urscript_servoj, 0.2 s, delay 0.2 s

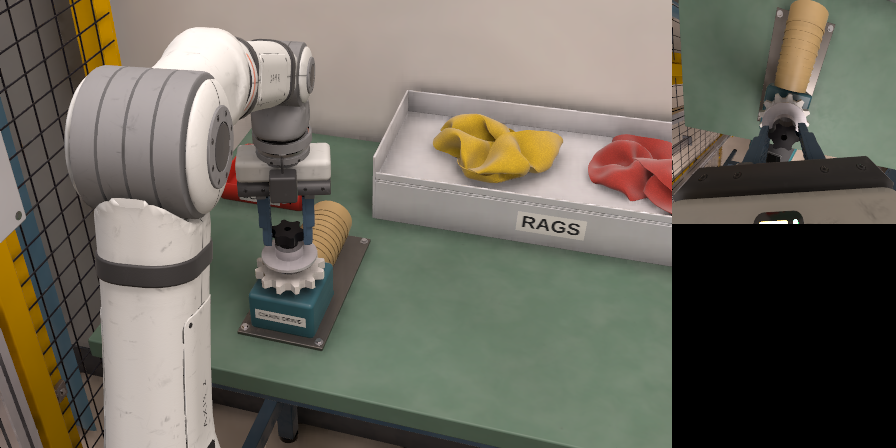R joints -16 12 102 0 66 169, 514 134 991, 0 0 -100, 46 -89 0, 40. Torso joints 379. Camera -199 -291 1612, 72 36 -59, 44 -90 -2
servoj([-0.2843, 0.2104, 1.7844, 0.0046, 1.1468, 2.9442])
rq_move(163)
set_torso([0.379])

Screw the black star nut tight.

servoj([-0.2843, 0.2104, 1.7825, 0.0046, 1.1489, 2.9090])
rq_move(128)
